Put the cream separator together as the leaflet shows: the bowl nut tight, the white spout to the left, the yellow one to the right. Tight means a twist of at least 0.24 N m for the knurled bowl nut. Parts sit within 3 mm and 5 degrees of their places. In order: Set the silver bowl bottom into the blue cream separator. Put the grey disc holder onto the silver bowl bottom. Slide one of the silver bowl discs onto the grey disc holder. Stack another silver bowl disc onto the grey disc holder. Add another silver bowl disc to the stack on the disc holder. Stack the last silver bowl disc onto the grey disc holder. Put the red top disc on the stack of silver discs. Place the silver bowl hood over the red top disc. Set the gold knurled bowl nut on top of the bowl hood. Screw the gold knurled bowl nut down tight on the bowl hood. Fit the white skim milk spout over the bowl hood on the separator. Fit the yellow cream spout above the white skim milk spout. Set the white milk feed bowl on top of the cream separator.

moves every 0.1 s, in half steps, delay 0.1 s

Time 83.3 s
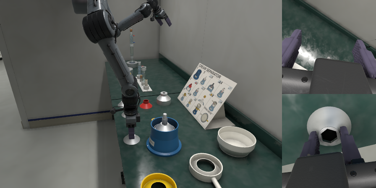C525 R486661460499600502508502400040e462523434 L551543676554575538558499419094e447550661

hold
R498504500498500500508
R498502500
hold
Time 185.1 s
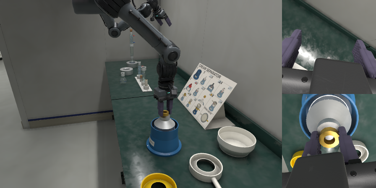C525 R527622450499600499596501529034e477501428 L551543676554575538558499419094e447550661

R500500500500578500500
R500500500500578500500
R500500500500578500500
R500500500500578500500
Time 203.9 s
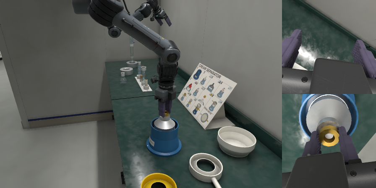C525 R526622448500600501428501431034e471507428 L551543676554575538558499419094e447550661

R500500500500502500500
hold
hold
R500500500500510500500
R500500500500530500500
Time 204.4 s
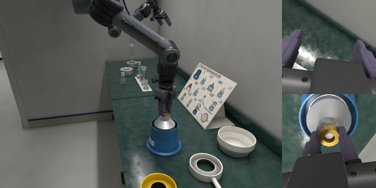C525 R526622448500600501426501433034e471507428 L551543676554575538558499419094e447550661

R500500500500542500500
R500500498500544500500
R500500498500544500500
R502500500500546500500
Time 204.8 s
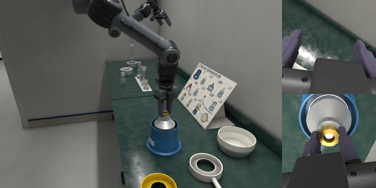C525 R526622448501600501410501455034e470509428 L551543676554575538558499419094e447550661

R502500500498536500500
hold
R500500498
hold
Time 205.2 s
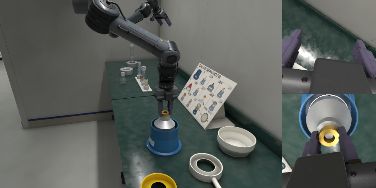C525 R526622448501600500402501479034e467513430 L550543676554575538558499419094e447550661

R500500498500500500500
hold
hold
R500500500500500500519
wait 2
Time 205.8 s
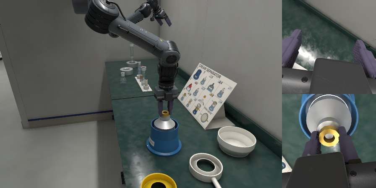C525 R526622448501600501402501479034e467513430 L551543676554575538558499419094e447550661

hold
R500500500
hold
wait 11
R500500500500486500500
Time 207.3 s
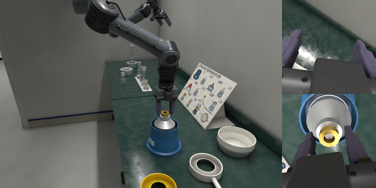C525 R526622448501600500402501479053e467513430 L551543676554575538558499419094e447550661

R500500500500462500500
R500500500500446500500
R500500500500440500500
R500500500500440500500
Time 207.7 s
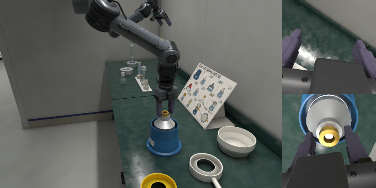C525 R526622448500600501413501450053e468512429 L551543676554575538558499419094e447550661

R500498500500440500500
R500498500500440502500
R500500498500440502500
R502500500500440500500
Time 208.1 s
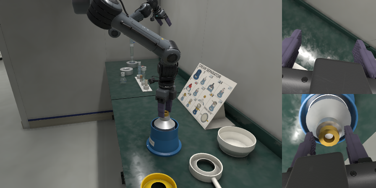C525 R526622448499600501445500416053e469510429 L551543676554575538558499419094e447550661

R500500500500440500500
R500500500500440500500
R500500500500440500500
R500500500500442500500
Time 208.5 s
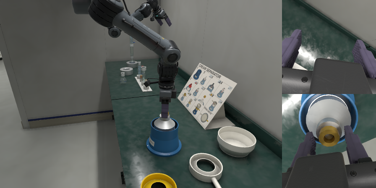C525 R527622448499600500495500400053e471507428 L551543676554575538558499419094e447550661

R500500500500442500500
R500500500500440500500
R500500498500440500500
R500500498500440500500
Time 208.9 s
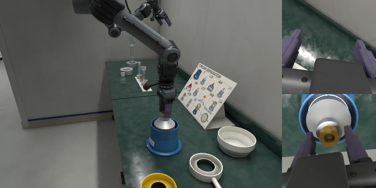C525 R527622448499600500540501408053e472506428 L551543676554575538558499419094e447550661

R502500500500440500500
R500500500500440502500
R500500500500440500500
R500500500500442500500
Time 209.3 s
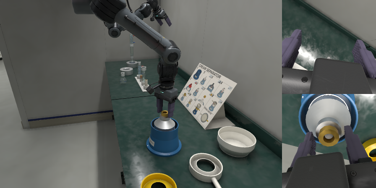C525 R527622448498600500573501432053e473505428 L551543676554575538558499419094e447550661

R498500500500442500500
R500500500500440500500
R500500500500440500500
R500500500498440500500
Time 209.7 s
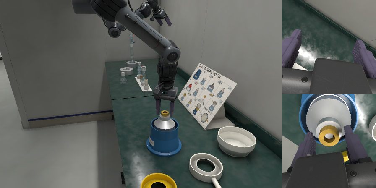C525 R527622449499600499597501477053e474503428 L551543676554575538558499419094e447550661

R500500502498440500500
R500500502500440500500
R500500500500454500500
R500500498500480500500
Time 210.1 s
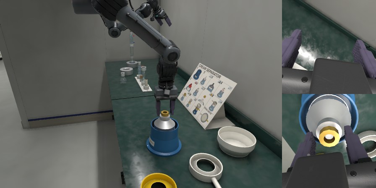C525 R527622449499600498598501519053e475503428 L551543676554575538558499419094e447550661

hold
R500500500500500500500
hold
hold
R500500502
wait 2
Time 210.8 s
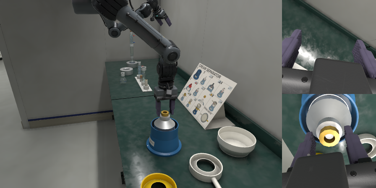C525 R527622449499600498598501521053e475503428 L551543676554575538558499419094e447550661

hold
R500500500500500500496
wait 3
R500500500500500500496
hold
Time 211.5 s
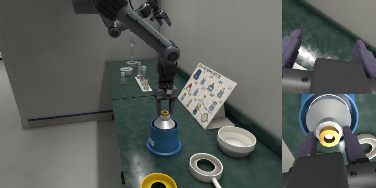C525 R527622449499600498598501521049e475503428 L551543676554575538558499419094e447550661

R500500500500500500496
hold
R500500500500500500496
hold
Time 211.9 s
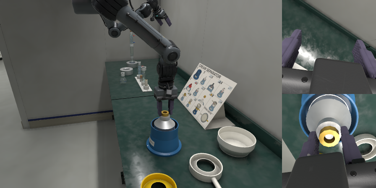C525 R527622449499600498598501521041e475503428 L551543676554575538558499419094e447550661

R500500500500500500496
hold
R500500500500500500496
hold
R500500500500500500496
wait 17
R500500500500518500500
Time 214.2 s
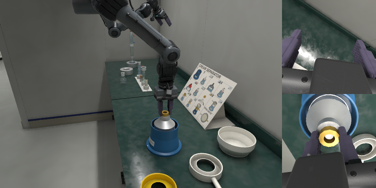C525 R527622449499600498598501521034e475503428 L551543676554575538558499419094e447550661

R500500500500550500500
R502500500500570500500
R502500500500576500500
R502500500500578500500
